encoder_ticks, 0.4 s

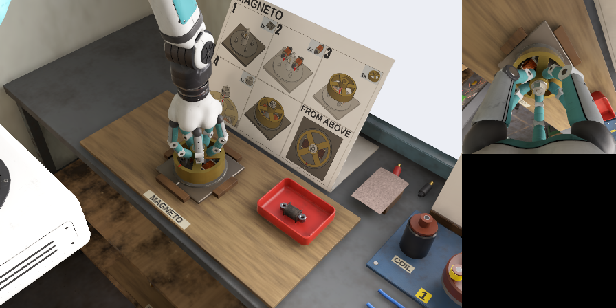R joints -14 52 109 0 18 107, 518 116 79, 1 0 -100, -5 -100 0, 31, tips 0 -23 147, 23 -7 147, 14 19 147, -14 19 147, -22 -7 147. Torso joints 849. Camera 40 -462 817, 49 50 -71, 70 -71 -1
1887,2641,3290,2047,2256,3266,31,0,-23,147,23,-7,147,14,19,147,-14,19,147,-22,-7,147,849

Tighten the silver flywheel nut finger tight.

1887,2642,3291,2047,2255,3264,14,0,-15,143,14,-5,142,9,12,142,-8,11,142,-13,-4,142,849
